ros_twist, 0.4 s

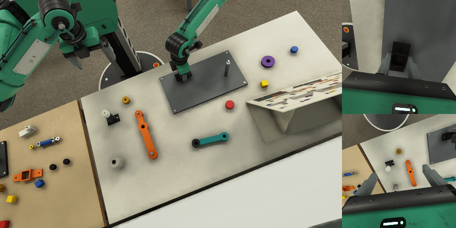R 418 73 318, 0 0 -100, 0 100 0, 110. L 394 359 37, 0 0 -100, 99 12 0, 37. Camera 899 310 891, -36 -5 -93, 23 96 -14

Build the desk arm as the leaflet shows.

right_twist: {linear: {x: 0.000, y: 0.000, z: 0.000}, angular: {x: 0.00, y: 0.00, z: 0.00}}
right_gripper: {position: 0.110}
left_twist: {linear: {x: -0.001, y: 0.000, z: -0.017}, angular: {x: 0.00, y: 0.00, z: 0.00}}
left_gripper: {position: 0.027}
